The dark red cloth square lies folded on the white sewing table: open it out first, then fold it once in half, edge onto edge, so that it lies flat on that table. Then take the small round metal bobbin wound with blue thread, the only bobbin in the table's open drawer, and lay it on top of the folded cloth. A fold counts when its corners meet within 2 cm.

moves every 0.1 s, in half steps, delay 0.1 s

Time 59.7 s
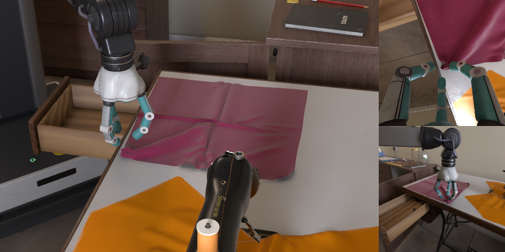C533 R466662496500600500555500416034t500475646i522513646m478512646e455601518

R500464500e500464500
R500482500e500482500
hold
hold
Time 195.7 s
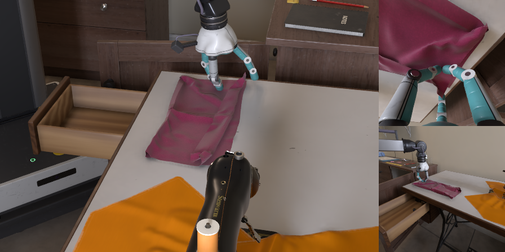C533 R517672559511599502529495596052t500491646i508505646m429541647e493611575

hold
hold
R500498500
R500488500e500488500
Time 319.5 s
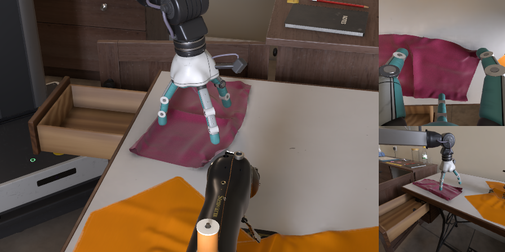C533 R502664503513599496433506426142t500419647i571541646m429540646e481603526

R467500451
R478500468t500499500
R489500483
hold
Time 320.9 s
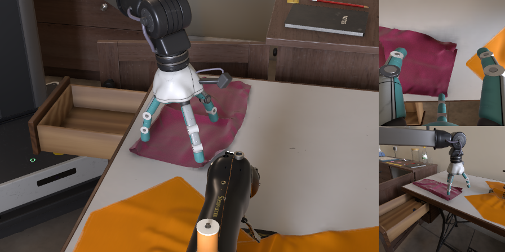C533 R497663492513599495433506426142t500418646i571541647m429541646e476603516

hold
R500504500
R500516500e500516500
R500526500e500526500
R500526500e500526500
R500514500e500514500
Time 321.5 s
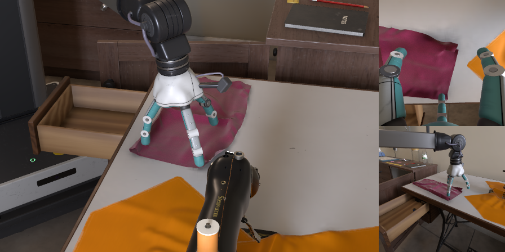C533 R497667492513599495433506426142t500418646i571541647m429541646e476607516

hold
hold
R496498502
R493500503
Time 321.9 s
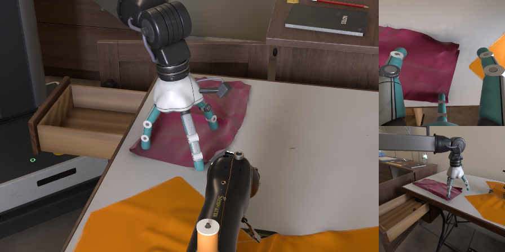C533 R497668492513599495433506426142t500418646i571541647m429541646e476607516

R490500502
R490500502
R490500502
R492500501
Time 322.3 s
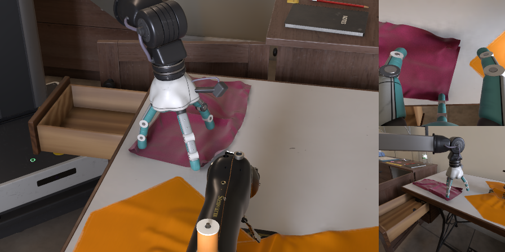C533 R495668492513599495433506426142t500418646i571541647m429541646e474607517

R492500501
R492500501
R494500502
hold
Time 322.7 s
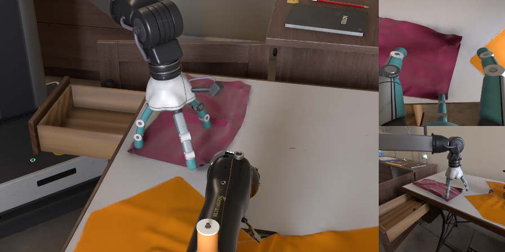C533 R493668493513599495433506426142t500418646i571541647m429541646e473607517

hold
hold
R496500500
R492500501
R490500502
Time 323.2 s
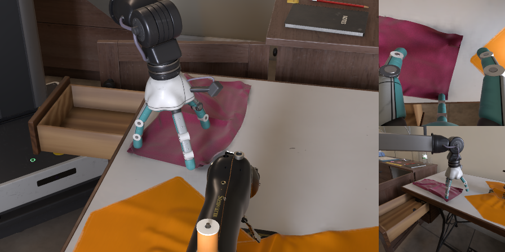C533 R492668493513599495433505426142t500418646i571541647m429541646e472607517

R490500502
hold
hold
hold
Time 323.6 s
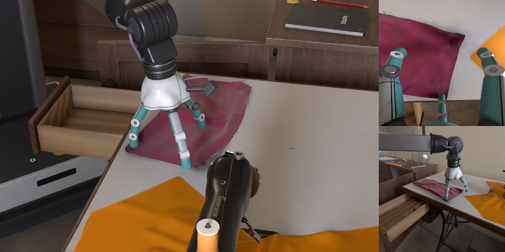C533 R491668493513599495433506426142t500418646i571541647m429541646e471607517

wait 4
R500494500
R500482500e500482500
R500468500e500468500
R500462500e500464500
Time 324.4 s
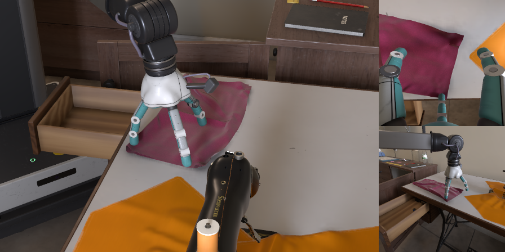C533 R491665493513599495433506426142t500418646i571541647m429541646e471604517

R500470500e500470500
R500486500e500486500
hold
hold
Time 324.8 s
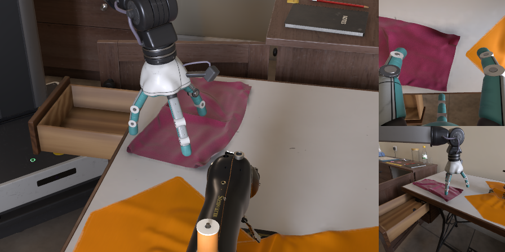C533 R491661493513599495433506426142t500418646i571541647m429541646e471600517

hold
hold
R496498510498488501500t500504500i497498500m504498500
R489498522496476500500t500508500i494496500m507496500
R481498534492464501500t500510500i492495500m509495500
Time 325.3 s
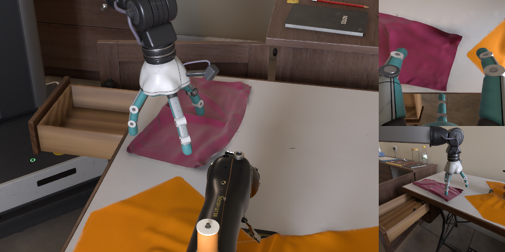C533 R491661495513599495438505422142t500420647i569540647m432539647e470600518

R476500542490454502500t500510500i491495500m509495500
R473500550490446502500t500508500i491495500m509495500
R472500553488444503500t500507500i491495500m509495500
R472500553488444503500t500506500i491495500m510495500
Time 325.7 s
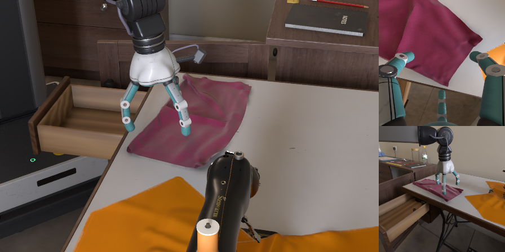C533 R485661505515599492474496404114t500434647i557532647m445532647e463600531

R474500552489444505500t500506500i490495500m510495500
R474498552489444505500t500506500i490495500m510494500
R474498552489444505500t500507500i490494500m510494500
R472498553489444505500t500508500i490494500m510494500
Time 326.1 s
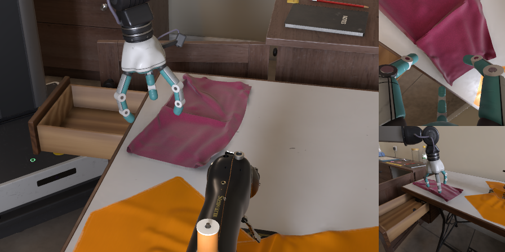C533 R479660517515598490516488402091t500442647i545526647m457525646e457600544

R472500553489444505500t500508500i490494500m510494500
R472500553487444505500t500508500i490494500m510494500
R473500550487444505500t500508500i490494500m510494500
R474498552488444507500t500509500i490494500m510494500
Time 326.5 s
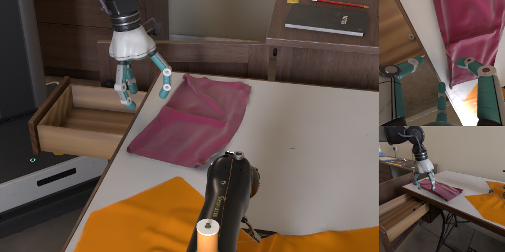C533 R473660528516598488555481419065t500452647i533519647m468518647e450600556

R474498552488444507500t500510500i490494500m509495500
R472498553488444507500t500511500i495497500m504498500
R473500550488444507500t500511500i496498500m503498500
R475500549488446507500t500511500
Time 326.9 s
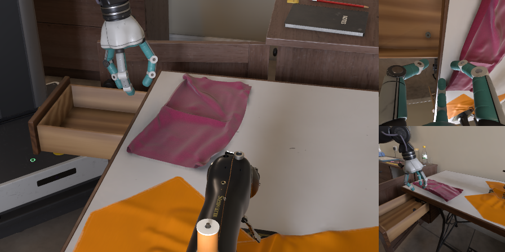C533 R467660539517598486584478451044t500466647i524514647m476514647e444600569

R476500547490450506500t500506500
R480500536492462506500
R488500522494474502500t500504499i494497498m505497498
R494500511496486502500t500502500i499500500m501500500
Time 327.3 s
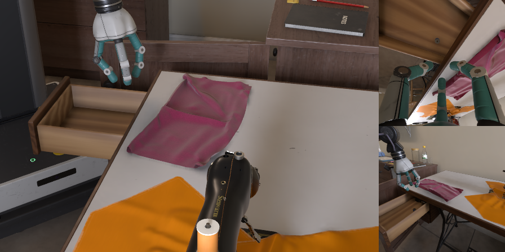C533 R463660547518597484596479479036t500472647i522513647m478512646e439600577

Rt500502500
Rm498501501
Ri501500500
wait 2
R492500501505500496500
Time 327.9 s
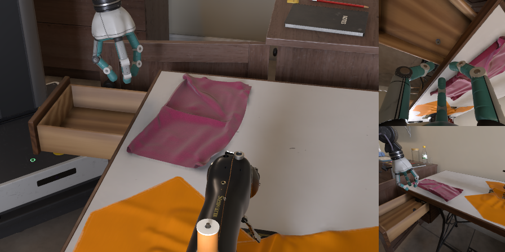C533 R463660547517597484596480481035t500474647i522513647m478513647e439600578

R486498503506500493500
R490498502504500494500
hold
R500500500
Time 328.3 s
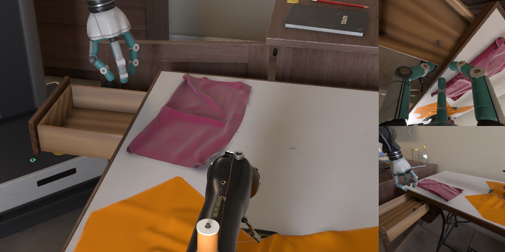C533 R461659548521597487595477481035t500474647i522513647m478513647e435600577

hold
hold
R500508500e502508499
R500520500e502520499
R500534500e502534499
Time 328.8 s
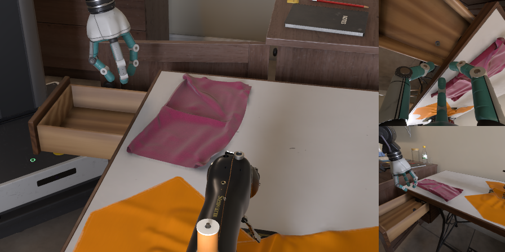C533 R461661548521597487595477481035t500474647i522513647m478513647e435600577

R500544500e504540498
R500554500e505544496
R500558500e507544495
R500558500e505544496
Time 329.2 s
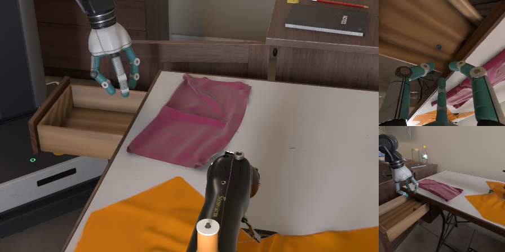C533 R461671548520597488595478480035t500474647i522513647m478513647e436611577

R500554500e502544499
R500556500e502544499
R500556500e502544499
R500556500e502544499
